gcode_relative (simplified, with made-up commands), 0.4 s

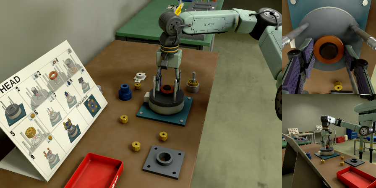R 642 -147 106, 0 0 -100, -100 -2 0, 52. Base. Camera 451 713 643, 28 -79 -55, -95 -32 -1

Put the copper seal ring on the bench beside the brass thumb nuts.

G91 G1 X0.8 Y0.6 Z49.8 A0.0 B0.0 C0.0 S42.4
